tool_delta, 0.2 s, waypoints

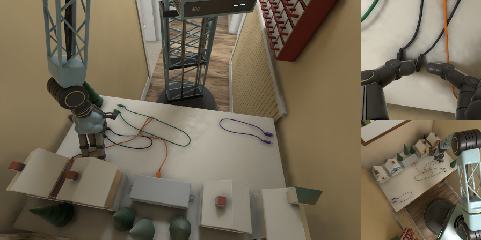R -322 655 341, 0 100 0, 5 0 -100, 17, tips 0 -21 158, 30 125 157, 0 19 160, -30 125 157. Base. Camera 676, 2 84 54, 100 -2 0

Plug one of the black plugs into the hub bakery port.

R501501507500500500499t500500500i500500500m500500500r500500500 B500500500
